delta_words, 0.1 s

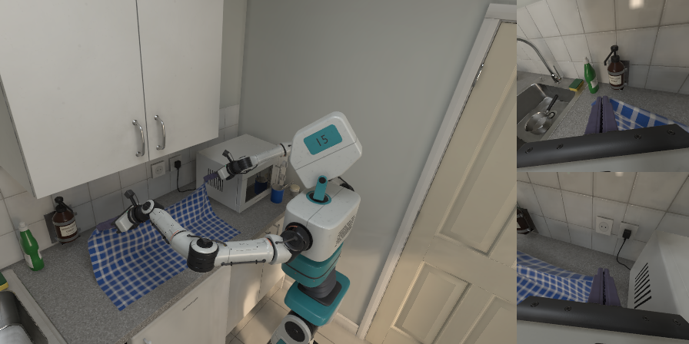R -191 796 1369, -74 58 36, 44 1 90, 2. L -536 804 937, -85 50 15, 19 3 98, 2. Camera 1031, 5 47 88, 100 -10 0

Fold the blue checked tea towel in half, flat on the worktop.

R left 1 down 20 near 2 tipnear 2 cw 5 tipright 4 open 1 L left 8 down 18 away 2 tipnear 2 cw 10 tipright 7 close 1
